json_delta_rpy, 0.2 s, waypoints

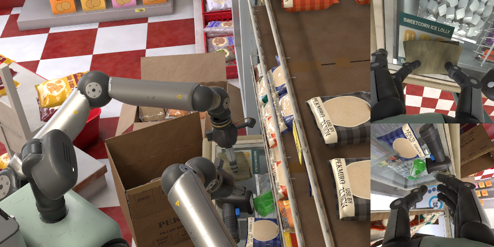R 416 -221 1008, 57 23 -79, -38 93 0, 19, tips 0 -19 145, 23 17 147, 0 18 147, -23 17 147. L 629 -41 858, 11 -8 -99, -62 -78 -1, 49, tips 0 35 145, 23 -90 139, 0 -32 146, -23 -104 128. Camera -379 -1018 2109, 52 60 -61, 69 -71 -11

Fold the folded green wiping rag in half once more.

{"right": {"position": {"x": 0.6, "y": 0.5, "z": -0.2}, "rotation": {"roll": 0.0, "pitch": -0.1, "yaw": 0.1}, "thumb": {"thumb_x": 0.0, "thumb_y": -1.0, "thumb_z": 0.2}, "index": {"index_x": 0.0, "index_y": 0.1, "index_z": 0.0}, "middle": {"middle_x": 0.0, "middle_y": 0.0, "middle_z": 0.1}, "ring": {"ring_x": 0.0, "ring_y": 0.1, "ring_z": 0.1}}, "left": {"position": {"x": 0.0, "y": 1.0, "z": -13.0}, "rotation": {"roll": -0.2, "pitch": 0.0, "yaw": 0.0}, "grip": 0.38, "thumb": {"thumb_x": 0.0, "thumb_y": 0.1, "thumb_z": 0.0}, "index": {"index_x": 0.0, "index_y": 0.1, "index_z": 0.1}, "middle": {"middle_x": 0.0, "middle_y": 0.3, "middle_z": 0.0}, "ring": {"ring_x": 0.0, "ring_y": 0.2, "ring_z": -0.2}}}
